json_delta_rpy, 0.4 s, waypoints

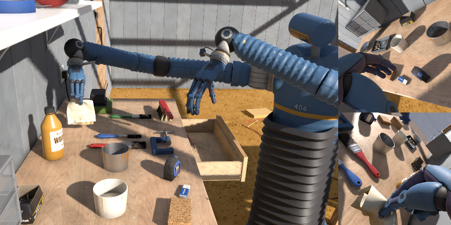R 851 -675 295, 4 6 -100, 58 81 7, 0, tips 17 28 144, 15 46 141, 6 38 70, -9 36 58. L 741 -139 386, 0 0 -100, -100 0 0, 116, tips 15 27 139, 23 -111 142, 6 -111 142, -10 -112 137. Camera 1622 431 742, -73 -59 -35, -64 77 3

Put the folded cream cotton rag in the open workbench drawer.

{"right": {"position": {"x": -6.2, "y": 6.4, "z": 3.3}, "rotation": {"roll": 0.1, "pitch": 0.1, "yaw": 0.5}, "thumb": {"thumb_x": 0.9, "thumb_y": 31.4, "thumb_z": -4.2}, "index": {"index_x": 4.7, "index_y": -25.3, "index_z": -14.4}, "middle": {"middle_x": 0.7, "middle_y": -0.4, "middle_z": -1.8}, "ring": {"ring_x": 0.0, "ring_y": 0.0, "ring_z": -0.1}}, "left": {"position": {"x": 0.1, "y": -0.2, "z": -0.1}}}
